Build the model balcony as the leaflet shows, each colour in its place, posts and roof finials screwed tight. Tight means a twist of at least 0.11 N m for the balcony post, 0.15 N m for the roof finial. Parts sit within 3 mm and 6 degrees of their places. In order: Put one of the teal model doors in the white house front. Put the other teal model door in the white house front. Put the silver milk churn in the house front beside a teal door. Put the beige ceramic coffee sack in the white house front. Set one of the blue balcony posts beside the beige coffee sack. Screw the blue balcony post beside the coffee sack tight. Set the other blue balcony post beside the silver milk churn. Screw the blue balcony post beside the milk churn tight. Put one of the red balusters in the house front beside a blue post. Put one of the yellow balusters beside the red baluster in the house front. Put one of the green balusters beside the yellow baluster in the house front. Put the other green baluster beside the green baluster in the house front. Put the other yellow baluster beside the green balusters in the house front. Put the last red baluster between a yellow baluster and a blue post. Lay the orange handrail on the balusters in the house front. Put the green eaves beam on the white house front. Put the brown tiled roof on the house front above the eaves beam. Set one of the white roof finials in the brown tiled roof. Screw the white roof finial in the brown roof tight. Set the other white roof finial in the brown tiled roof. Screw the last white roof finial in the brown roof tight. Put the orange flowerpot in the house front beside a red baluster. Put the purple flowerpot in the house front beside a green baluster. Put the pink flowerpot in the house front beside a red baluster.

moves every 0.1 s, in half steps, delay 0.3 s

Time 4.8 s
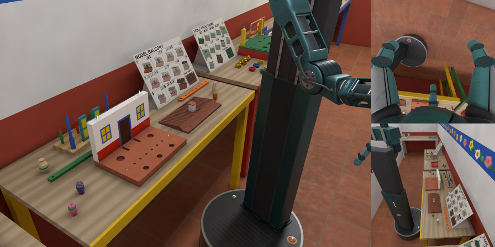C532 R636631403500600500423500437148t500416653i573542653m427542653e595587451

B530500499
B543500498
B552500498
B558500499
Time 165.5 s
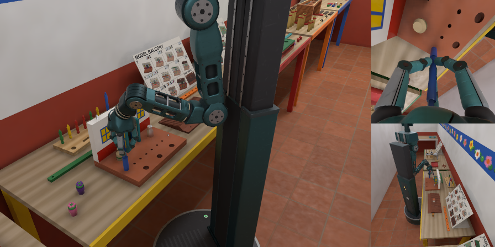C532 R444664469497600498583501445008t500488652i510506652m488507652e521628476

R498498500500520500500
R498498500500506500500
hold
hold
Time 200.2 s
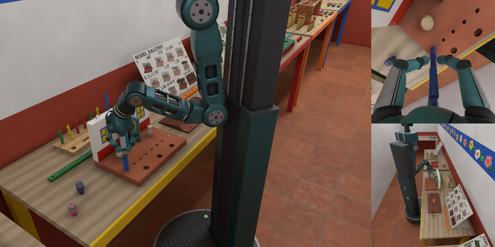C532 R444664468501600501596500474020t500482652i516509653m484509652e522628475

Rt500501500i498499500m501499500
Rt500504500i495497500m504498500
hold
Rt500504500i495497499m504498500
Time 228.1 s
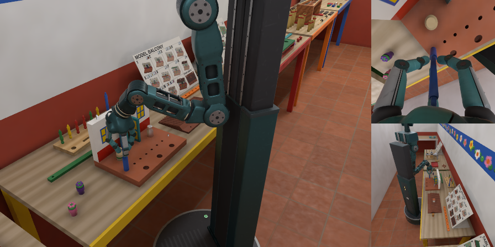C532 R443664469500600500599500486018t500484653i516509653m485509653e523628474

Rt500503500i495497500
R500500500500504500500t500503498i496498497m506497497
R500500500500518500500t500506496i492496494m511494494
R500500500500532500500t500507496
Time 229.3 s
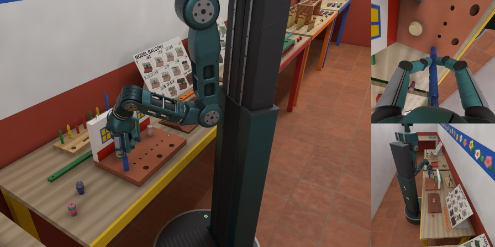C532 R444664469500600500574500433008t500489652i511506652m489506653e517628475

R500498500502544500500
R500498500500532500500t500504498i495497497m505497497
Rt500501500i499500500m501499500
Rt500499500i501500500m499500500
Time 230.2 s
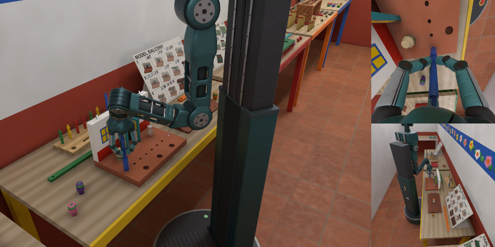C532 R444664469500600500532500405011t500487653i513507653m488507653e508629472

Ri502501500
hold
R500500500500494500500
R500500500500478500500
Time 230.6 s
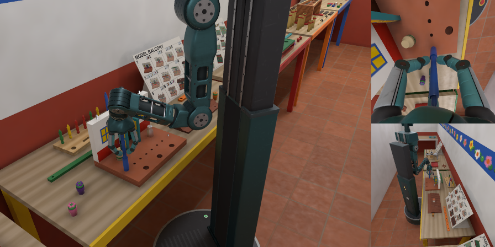C532 R443664469500600500533500405019t500482653i516509653m485509653e508629472

R500500500500460500500
R500500500500444500500
R500500500500434500500
R500500500500432500500
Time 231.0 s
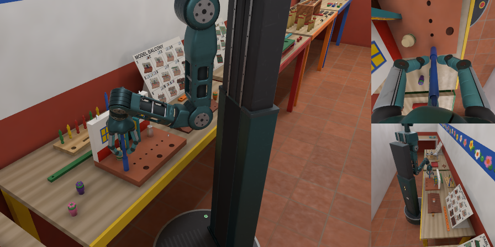C532 R443664469500600500540500408021t500481652i516509652m484509653e509629473

R500500500500432502500
R500500500500432502500
R500500500500436500500
R500500500498446500500
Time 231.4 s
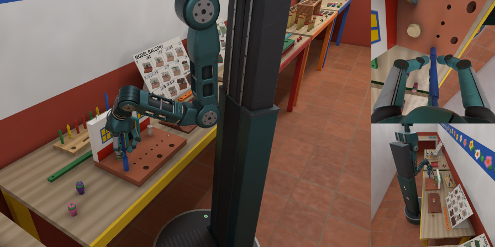C532 R443664469501600501577500436021t500481652i516509652m484509653e516629475

R500500502498462500500
R500500502500482502500
hold
hold
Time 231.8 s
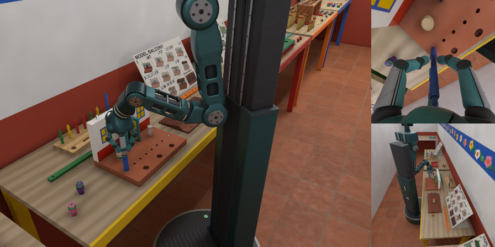C532 R443664468500600500598500478021t500481652i516509652m484509653e522628474

Rt500505500i496498500m504498500
Rm505497500
Rt500505500i495497500
Rt500505500i495497500m505497500
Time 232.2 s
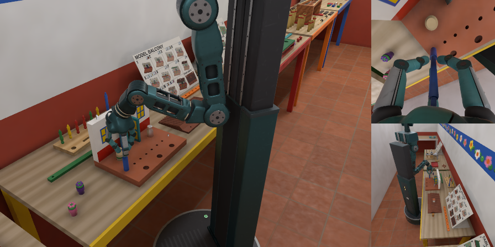C532 R443664469500600501599501486021t500481652i516509652m484509653e523627474

Rt500505500i495497500m501500499
Rt500503500i499500500
R500500500t500503498i495497497m506496497
Rt500506496i491495494m511494494
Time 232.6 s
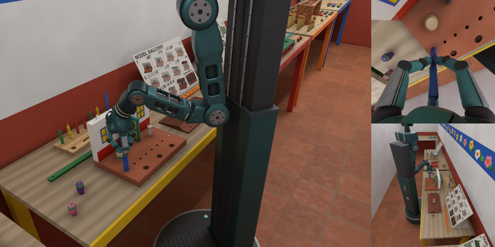C532 R443664469500600500599501486011t500487653i512507653m487507653e523627474

R500500500500504500500m511494495
R500500500500518500500
R500498500500532500500i492496496m509495496
R500498500500546500500
R500500500500554500500
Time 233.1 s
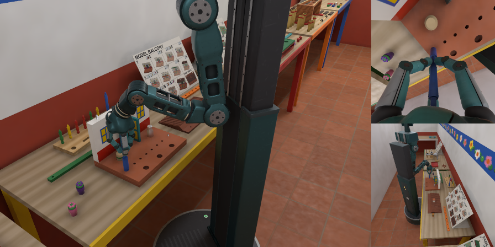C532 R443664469500600500599500484008t500489652i511506652m488507653e523627474

R500498500500556500500
R500498500500556498500
R500500500500554498500
R502500500500554500500
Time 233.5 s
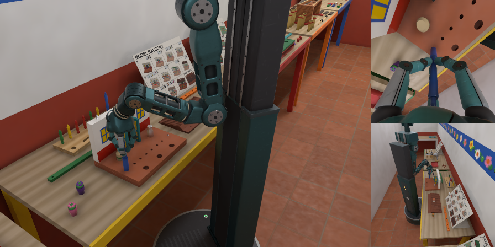C532 R444664469500600500591500459008t500489652i511506653m488507653e520628475

R502500500500556500500
R500500500502552498500
R500498500502544498500
R500498500500532500500
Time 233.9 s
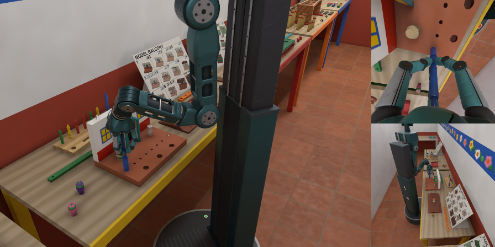C532 R444664469500600500567500425008t500489652i511506653m488507653e514629474

hold
hold
Rt500505497i493496496m507496496
Rt500502499i497498498m503498498
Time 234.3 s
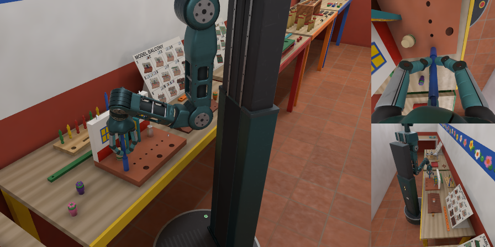C532 R444664469500600500535500406008t500489652i511506653m488507653e508629473

Rt500499500i501500500m499500500
Rt500499500
Rt500498500i501501500m499501500
Rt500498500i502501500m498501500
Rt500495500i504502500m496502500
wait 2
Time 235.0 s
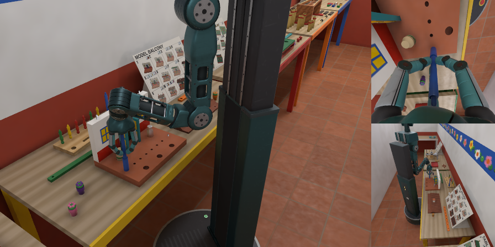C532 R444664469500600500533500405012t500487652i512507653m487508653e508629472

Rt500498500m499500499
Rt500499500
R500502500500486500500
R500502498500468500500i500500499
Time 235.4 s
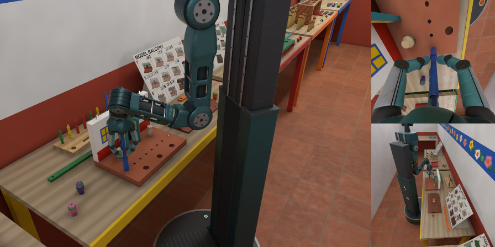C532 R444664469500600500533500405020t500482652i516509653m483510653e508629472

R500500498500452500500
R500500500500438500500
R502500500500432500500
R500498500500432500500
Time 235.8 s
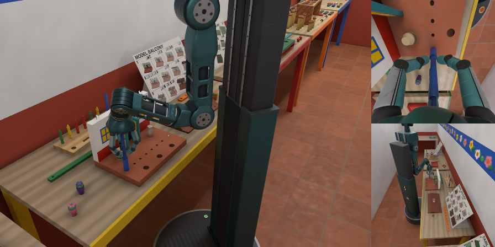C532 R444664469500600500547500412021t500481652i516509653m484509652e510629473

R500498500500432502500
R500500500498432502500
R500500500498442500500
R500500500500454500500
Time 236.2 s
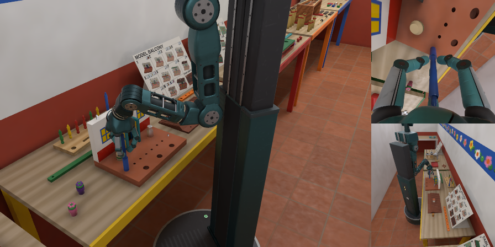C532 R444664468501600501581500441021t500481652i516509652m484510652e517628475

R500500500500472502500
R500500502500490502500
R500500502500498500500
Rt500502500i499500500m501500500
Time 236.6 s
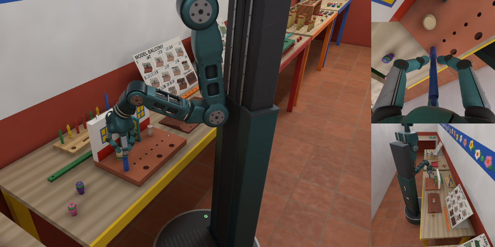C532 R444664468500600500599500484021t500481652i516509652m484510652e522628474

Rt500505500i496498500m504498500
Rt500505500
Rt500505500i496498500m504498500
Rt500505500i496498500m504498500
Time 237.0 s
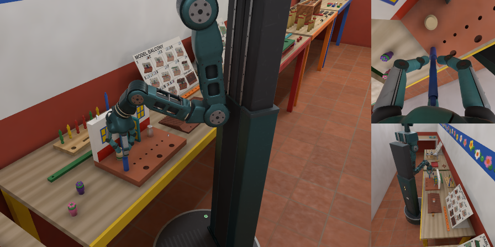C532 R444664469500600500599500486020t500482652i516509652m484509652e523627474

Rt500505500i496498500m504498500
Rt500500499i498499500m500500499
Rt500504497i495497497m505497497
Rt500509495i490494494m510494494
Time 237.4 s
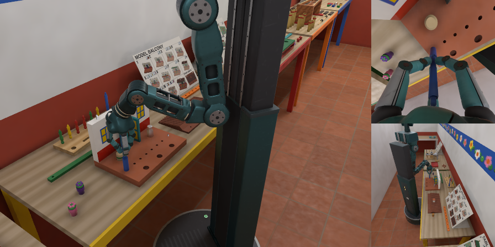C532 R444664469500600500599500486010t500488653i512507653m488507653e523627474

Rt500512494i487492491m514492492
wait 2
R500498500500510500500i488493493
R500498500500522500500
R500500500500534500500
R500500500500542500500
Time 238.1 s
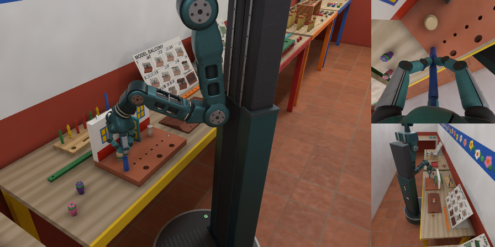C532 R444664469500600500599500486007t500489652i510506652m489506652e523627474

R500498500500544500500
R500498500500546500500
R500498500500548500500
R500500500500546500500
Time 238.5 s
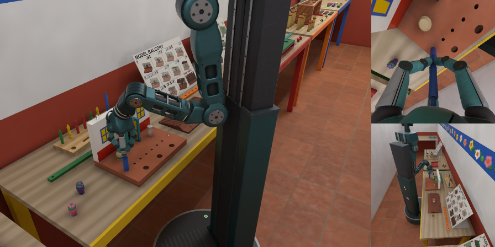C532 R444664469500600500593500463007t500489652i510506652m489506652e521628475

R500500500500546500500
R500498498502546498500
R500498498502546498500
R500498498500546500500
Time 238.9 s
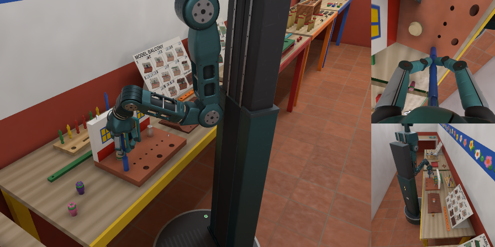C532 R444664469500600500574500433007t500489652i510506652m489506652e517629475

R500498500500540500500
R500498500500532500500
R498498500500520500500
hold
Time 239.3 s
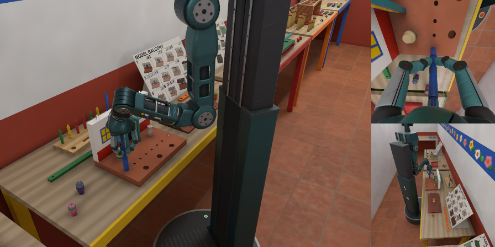C532 R444664469500600500551500414007t500489652i510506652m489506652e511629473

hold
Rt500506497i492495496m508495496
Rt500501499i499499499m501499499
Rt500499500i501500500m499500500
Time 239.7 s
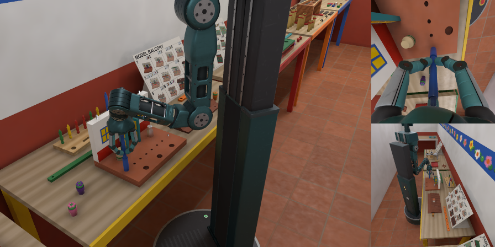C532 R444664469500600500532500405007t500489652i510506652m489506652e508629472

Rt500499500i501501500m499501500
R500500500t500498500i501501500m498501500
Rt500497500i501501500m498501500
Rt500496500i503502499m497502500
Rm498501500
Rt500498500i502501500
Rt500498500
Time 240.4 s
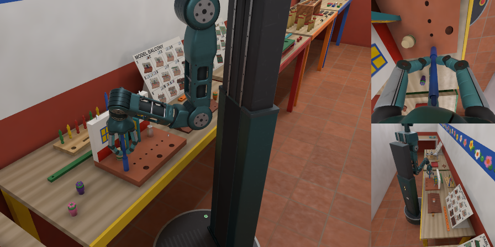C532 R443664469500600500532500405013t500486652i513508653m487508652e508629472

R500500500500494498500m499500500
R500500500500478498500
R500500500500460500500
R500500500500444500500
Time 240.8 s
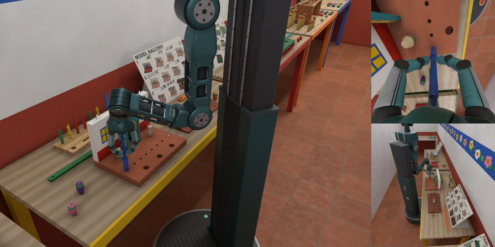C532 R444664469500600500533500406019t500482652i516509652m485509652e508629472

R500498500498434500500
R502500500498432502500
R502500500500430502500
R500500500500430502500
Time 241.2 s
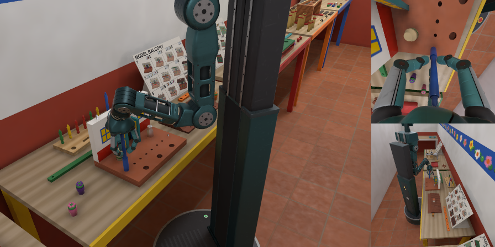C532 R443664469501600501557500418020t500481652i516509652m484509652e512629474

R500500500500436500500
R500498502500448500500
R500500502500462502500
R500500500500480502500
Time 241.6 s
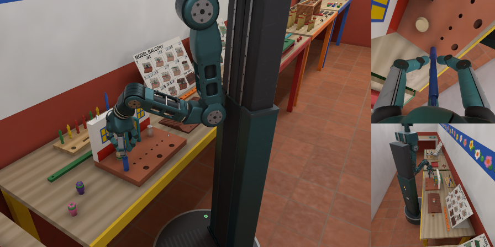C532 R444664469500600500593500463020t500481652i516509652m484509652e520628475

hold
hold
Rt500504500i496498500m503498500
Rt500505500m504498500
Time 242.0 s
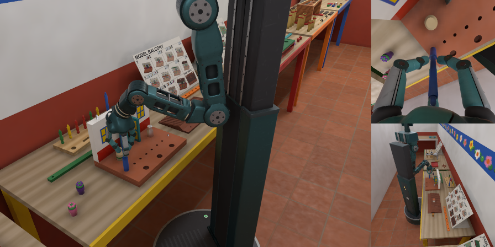C532 R444664469500600501599500486020t500481652i516509652m484509652e523627474

Rt500505500i496497500
Rt500505500i495497500m504498500
Rt500505500m504498500
Rt500501499i498499499m501499499
Rt500504497i493496496m506496496
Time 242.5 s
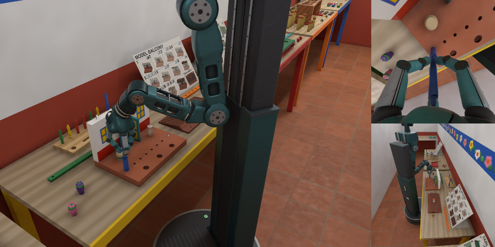C532 R444664469500600501599501486012t500486652i512507653m487507652e523627474

Rt500508495i488493492m511494493
Rt500511494i486492491m514492492
Rt500510495
Rm513493493
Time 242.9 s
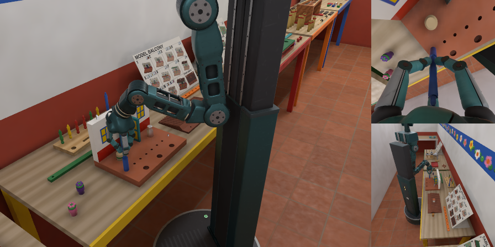C532 R444664469500600501599500486009t500487652i511506653m488507652e523627474

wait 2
R500498500498512500500
R500500500498526500500
R500500500500536500500
R500498500502542500500
R500498500500546500500
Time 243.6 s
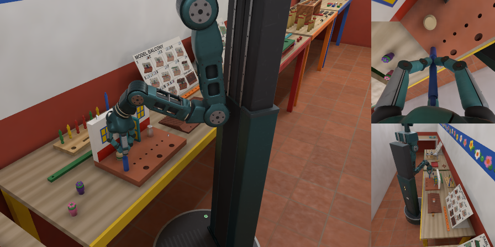C532 R444664469500600500598500480007t500488652i510506652m489506652e523627474

R500500500500548500500
R500500500500548498500
R500498500500546498500
R500500500500546500500
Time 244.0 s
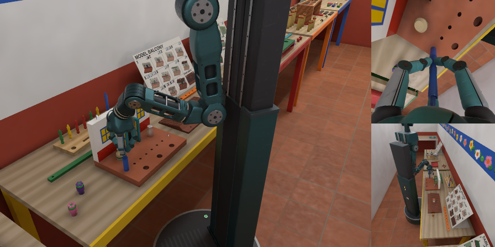C532 R444664469500600500589500454007t500488652i510506652m489506652e520628475

R500500500502546500500
R500500500502546498500
R500500500500546498500
R500500500500538500500
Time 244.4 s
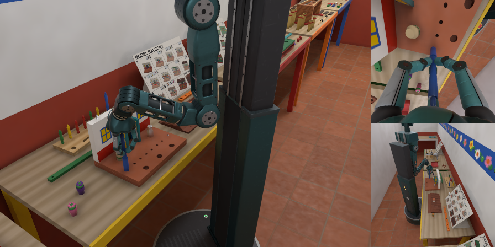C532 R444664469500600500563500423007t500488652i510506652m489506652e515629475

R500500500500528500500
R498500500500516500500
hold
hold
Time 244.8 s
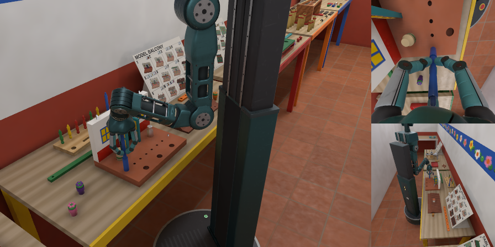C532 R444664469500600500539500408007t500488652i510506652m489506652e509629473

Rt500507497i490494495m509494495
Rt500502499i497498498m503498498
Rt500499500i501500500m499500500
R500500500t500499500m499501500
Rt500498500i501501500m498501500
Rt500498500i502501500m498501500
Rt500496500i503502500m497502500
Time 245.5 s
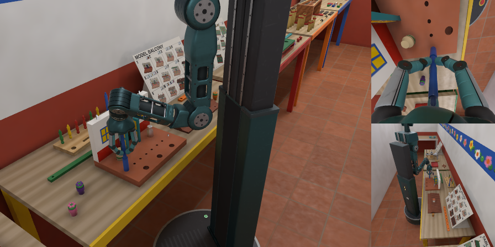C532 R444664469500600500533500405009t500488652i511506652m488507652e508629472

Rt500497500m498501500
Ri502501500
Rt500499500i502501500
R500500500500498500500t500499500m499501500
R500500500500484500500
R500500500500466500500t500499500
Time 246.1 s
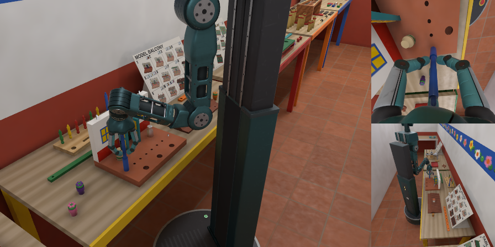C532 R444664469500600500533500405018t500483652i515509653m485509652e508629472

R500500500500448500500
R500498500500436500500
R500500500500432500500
R500500500500432500500
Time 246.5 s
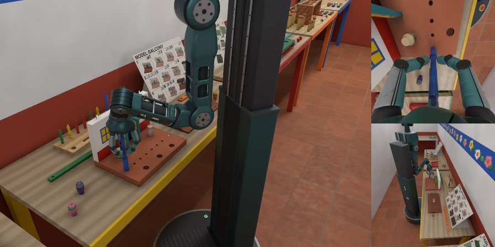C532 R444664469500600500541500409020t500482652i516509653m484509652e510629473

R500500500500432502500
R500500500498432502500
R500498502498442500500
R500498502500456500500
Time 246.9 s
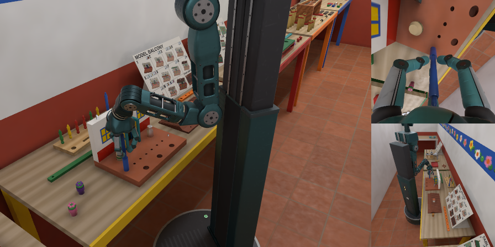C532 R444664469501600501578500438020t500482652i516509653m484509652e517628475

R500500500500476502500
hold
R500500500500500500500
Rt500502500i497499500m502499500
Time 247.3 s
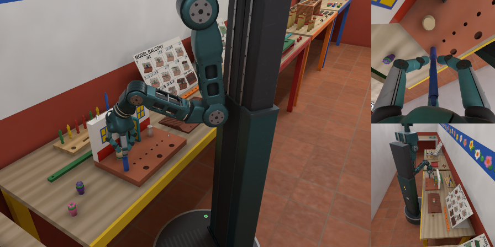C532 R444664469500600500598500479020t500482652i516509653m484509652e523628474

Rt500504500i496497500m504498500
hold
Rt500504501i495497500m504498501
Rt500504501i495497500m504498501
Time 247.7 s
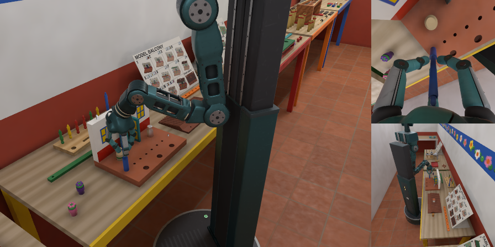C532 R444664469500600500599500486018t500483652i515509653m484509652e523627474

Rt500504500i495497500m505497500
Rt500501499i498499499m503499499
Rt500505497i493496495m508496495
Rt500509495i488493492m512493492
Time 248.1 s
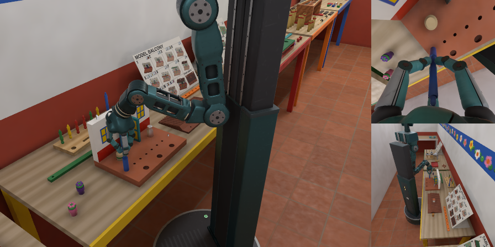C532 R444664469500600500599500486010t500487653i511506654m488507654e523627474

Rt500512494i485491490m515491490
hold
Rt500510495
Ri486492492
Rm514492492
hold
R500498500500502500500
R500498500500512500500
R500498500500522500500
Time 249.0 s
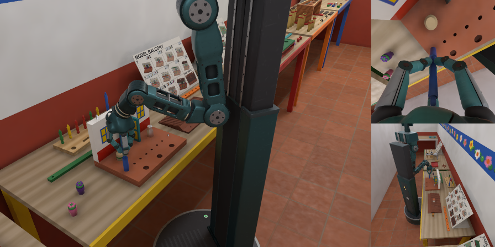C532 R444664469500600500599500486007t500488652i510506652m489506653e523627474

R500498500500534500500
R500498498500544500500
R500498498500546500500
R500498500500546500500
